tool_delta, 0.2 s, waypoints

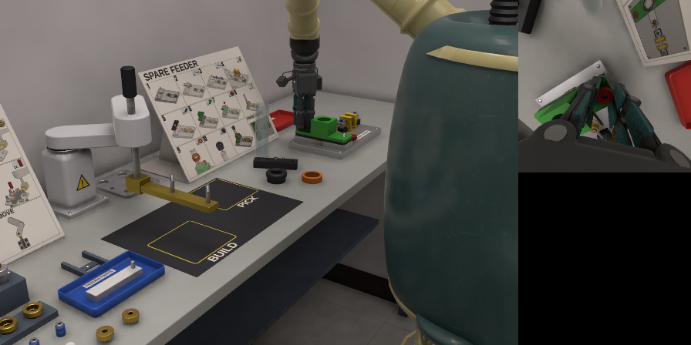R 127 524 1649, 1 100 0, -15 0 99, 24. Base. Camera 1449, 0 38 92, 100 0 0

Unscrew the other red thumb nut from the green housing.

R500501500500501445491 B500500500
